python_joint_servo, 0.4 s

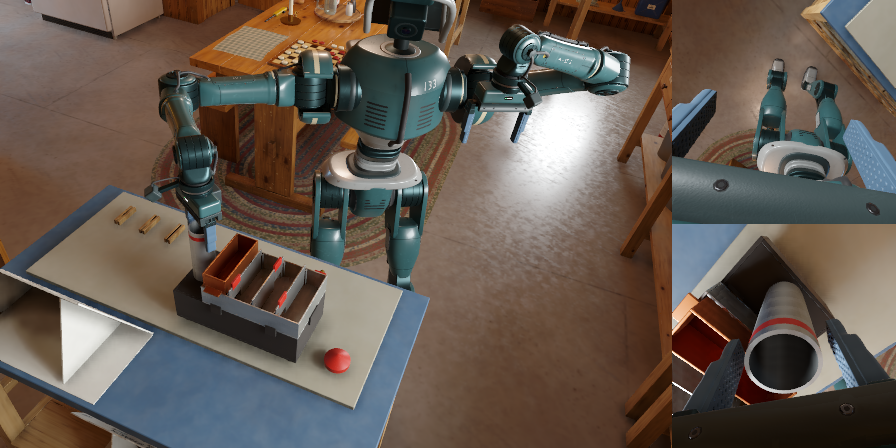R joints 101 82 -94 96 -88 96 -106, 406 -482 229, 0 0 -100, -87 -49 0, 70. L joints 126 43 -84 115 128 -105 78, 317 149 418, 0 0 -100, 0 -100 0, 110. Torso joints 480. Base. Camera 1257 -388 1000, -74 17 -65, 14 99 9
right.servo_j([1.755, 1.436, -1.644, 1.675, -1.535, 1.675, -1.847])
right.gripper.move(0.070)
left.servo_j([2.201, 0.753, -1.471, 2.005, 2.231, -1.830, 1.365])
left.gripper.move(0.110)
torso.move(0.480)
base.move(0.000, 0.000, 0.000)

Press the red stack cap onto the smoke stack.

right.servo_j([1.783, 1.424, -1.614, 1.664, -1.525, 1.732, -1.834])
